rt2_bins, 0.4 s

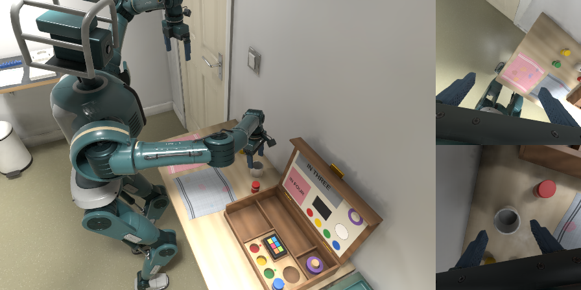R 569 -101 86, 8 -11 -99, -78 -63 0, 74. L 342 269 412, 1 0 -100, 50 -87 0, 110. Base. Camera 193 -824 944, 20 69 -70, 96 -28 0

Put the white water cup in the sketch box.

0 129 129 122 128 128 128 83 128 128 128 128 128 128 0 128 128 128
